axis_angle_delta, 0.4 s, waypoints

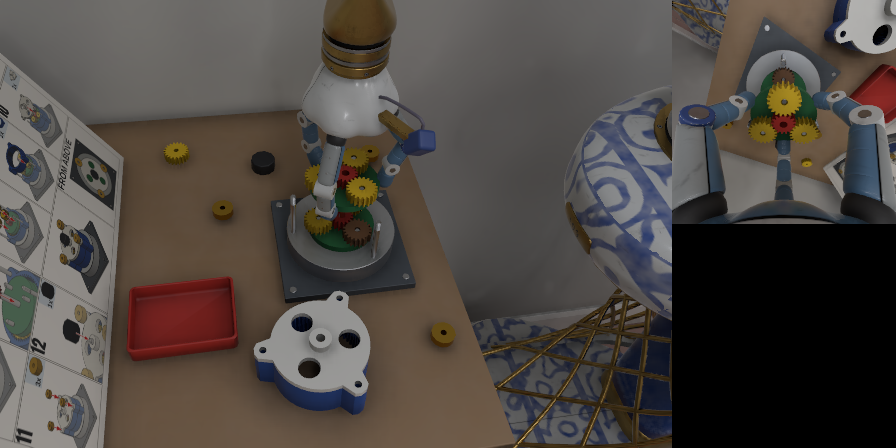R 465 -45 111, 0 0 -100, 100 3 0, 70, tips 0 -44 146, 37 22 146, -36 21 146. Base. Camera 568 404 565, -14 -64 -75, -99 16 5

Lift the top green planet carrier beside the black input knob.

position: 3.0 -5.5 2.4; rotation: 0.01 1.00 0.02 0.2; gripper: 5.5; thumb: 0.0 1.4 -0.3; index: -1.6 -1.2 -0.4; middle: 1.6 -0.9 -0.4
base: 0.0 0.0 0.0
